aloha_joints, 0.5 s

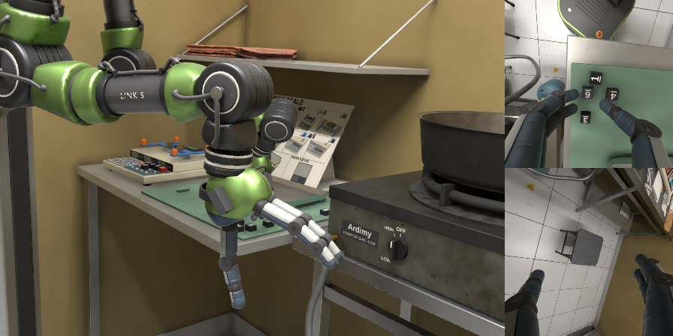R joints 35 -21 117 0 -100 0, 334 -397 150, 48 -34 -81, 66 -47 59, 126, tips 0 -75 146, 12 74 147, -12 74 147. L joints -17 1 81 -30 -112 -47, 396 184 56, -1 3 -100, -50 87 3, 30, tips 0 24 145, 12 -23 147, -12 -23 147. Torso joints 843. Base. Camera 185 -1006 423, 17 96 -21, 99 -16 5
[-0.301, 0.013, 1.415, -0.523, -1.960, -0.814, 0.24, 0.000, 0.024, 0.145, 0.012, -0.023, 0.147, -0.012, -0.023, 0.147, 0.616, -0.371, 2.039, 0.003, -1.746, -0.001, 1.00, 0.000, -0.075, 0.146, 0.012, 0.074, 0.147, -0.012, 0.074, 0.147, 0.843, 0.000, 0.000, 0.000]

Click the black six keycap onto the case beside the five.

[-0.301, 0.015, 1.406, -0.522, -1.957, -0.813, 0.24, 0.000, 0.024, 0.146, 0.012, -0.023, 0.147, -0.012, -0.024, 0.147, 0.615, -0.370, 2.038, 0.003, -1.746, -0.001, 1.00, 0.000, -0.075, 0.146, 0.012, 0.074, 0.147, -0.012, 0.074, 0.147, 0.843, 0.000, 0.000, 0.000]
